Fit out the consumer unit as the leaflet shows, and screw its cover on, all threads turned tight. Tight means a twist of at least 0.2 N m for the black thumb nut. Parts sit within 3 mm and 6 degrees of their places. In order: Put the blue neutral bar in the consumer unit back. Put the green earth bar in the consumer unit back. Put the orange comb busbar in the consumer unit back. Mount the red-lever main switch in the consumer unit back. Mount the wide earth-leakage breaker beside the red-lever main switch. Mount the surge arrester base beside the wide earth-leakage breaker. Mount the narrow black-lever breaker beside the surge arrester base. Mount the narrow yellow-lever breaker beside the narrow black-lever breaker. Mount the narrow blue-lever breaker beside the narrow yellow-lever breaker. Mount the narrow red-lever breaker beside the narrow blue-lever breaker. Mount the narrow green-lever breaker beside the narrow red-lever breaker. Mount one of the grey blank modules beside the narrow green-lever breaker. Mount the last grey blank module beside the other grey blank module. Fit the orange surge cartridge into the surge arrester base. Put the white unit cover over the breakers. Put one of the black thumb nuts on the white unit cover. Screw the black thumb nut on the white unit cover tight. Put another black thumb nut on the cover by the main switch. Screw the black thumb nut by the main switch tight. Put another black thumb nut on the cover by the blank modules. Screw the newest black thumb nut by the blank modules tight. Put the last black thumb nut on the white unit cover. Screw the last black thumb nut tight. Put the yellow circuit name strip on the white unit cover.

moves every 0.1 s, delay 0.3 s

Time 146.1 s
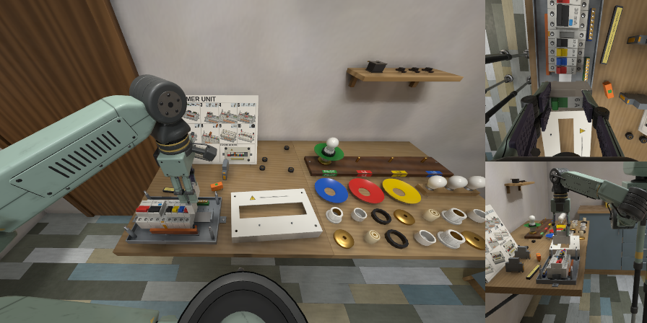C542 R465590319500600501500499600044e415552247 E500542

R498520501500500500500
R500518500
R500518500
R499516499
R500510499e500502497
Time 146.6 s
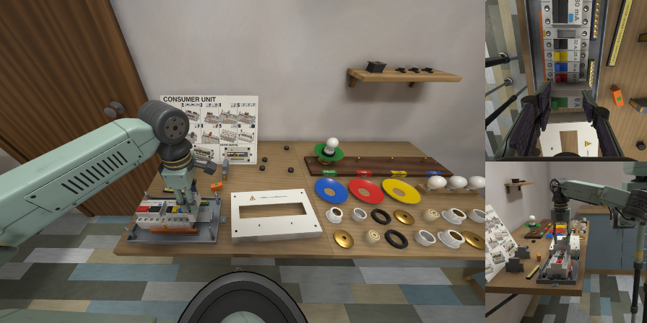C542 R464601319500600500500500600044e415553245 E500542

hold
hold
hold
R499505500
R499509500
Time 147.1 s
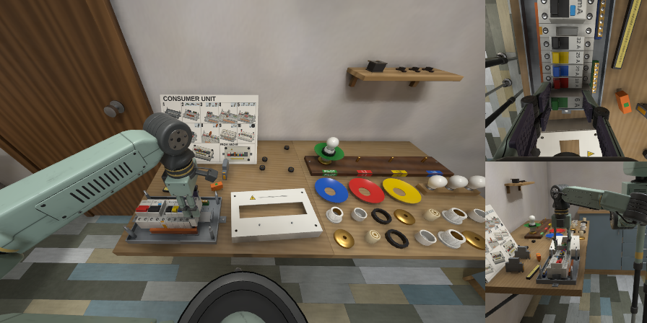C542 R464604319500600500500500600044e414554244 E500542

R499507501
R498503501
R499502501
R500502500
R501504500
